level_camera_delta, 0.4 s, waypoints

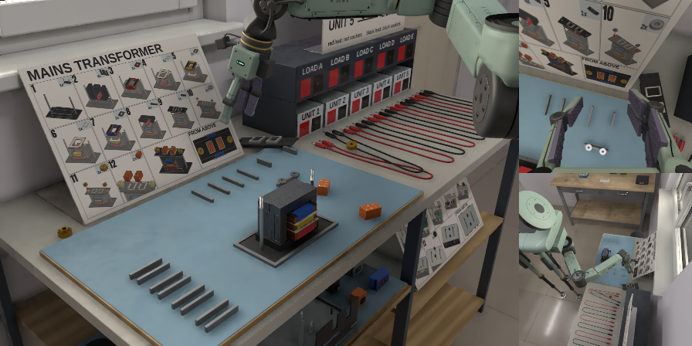R -52 379 1071, -28 95 11, 47 4 88, 72. Base. Camera 512, 0 44 90, 100 0 0

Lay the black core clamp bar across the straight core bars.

R549515613481489464500 B500500500
